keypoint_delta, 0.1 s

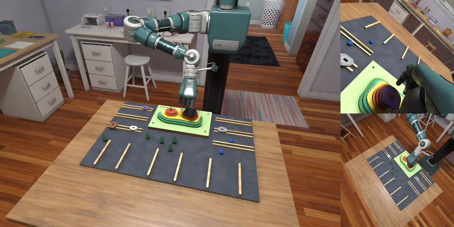R 94 572 798, 0 100 -1, -17 -1 -98, 34, tips 15 13 124, 15 80 125, 6 43 74, -10 41 65, -21 39 59. Camera 667, 0 60 80, 100 0 0

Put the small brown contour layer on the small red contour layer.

R501484500500500504498500495t500500500i500500500m500500499r500500500l501500500
